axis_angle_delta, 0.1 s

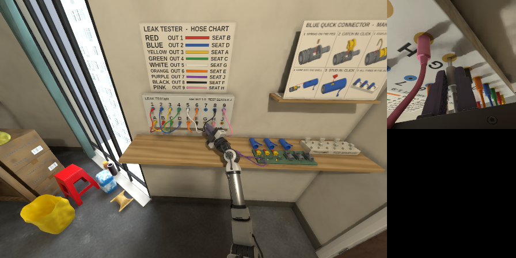R 885 -115 978, 87 43 23, 4 40 -91, 13. Base. Camera 258 -5 1365, 84 -5 -54, -6 -100 0

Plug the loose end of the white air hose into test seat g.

position: 0.8 -0.1 -0.1; rotation: 0.21 0.71 -0.67 0.5; gripper: 0.0
base: 0.0 0.0 0.0
